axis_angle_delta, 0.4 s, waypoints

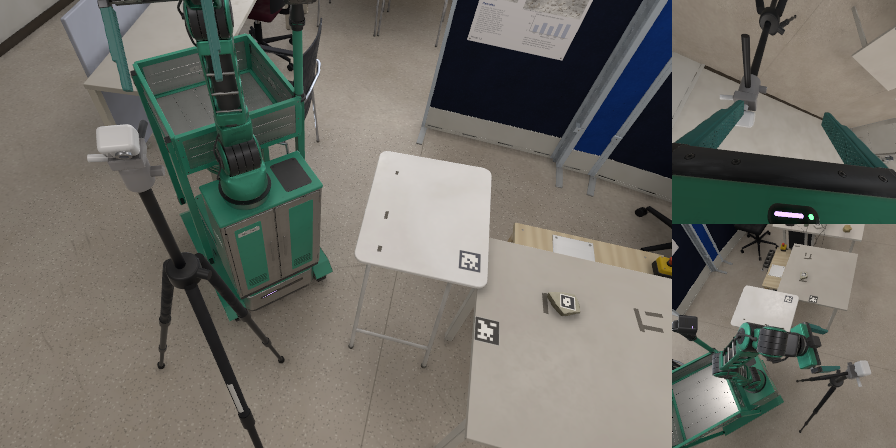R 642 -252 1540, 64 -18 -74, 28 96 1, 128. Camera 1284 -349 1964, -50 33 -80, 51 86 4

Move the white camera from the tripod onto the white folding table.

position: 0.4 -8.2 3.5; rotation: -0.32 -0.88 -0.36 10.6
